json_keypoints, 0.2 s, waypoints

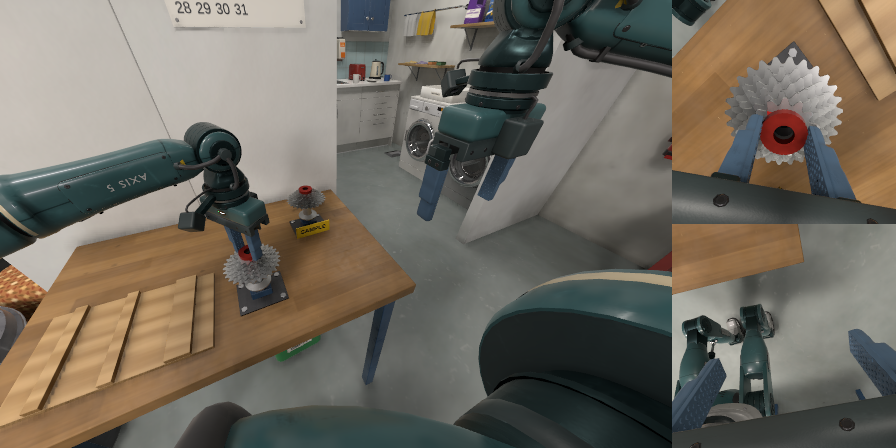R 279 -309 300, 0 0 -100, 0 -100 0, 110. L 481 -13 146, 0 0 -100, 80 60 0, 38. Base. Camera 108 -37 468, 71 -33 -62, -42 -91 0
{"right": {"points": [279.4, -309.2, 419.6, 279.5, -244.3, 299.6, 279.3, -374.3, 299.6]}, "left": {"points": [480.7, -12.8, 265.7, 503.6, 4.7, 145.6, 457.6, -30.1, 145.7]}, "base": [0.0, 0.0, 0.000]}

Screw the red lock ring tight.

{"right": {"points": [279.2, -309.2, 419.5, 279.3, -244.2, 299.5, 279.1, -374.2, 299.5]}, "left": {"points": [479.1, -12.0, 266.3, 487.1, -5.8, 146.3, 470.8, -18.0, 146.3]}, "base": [0.3, -0.4, 0.000]}
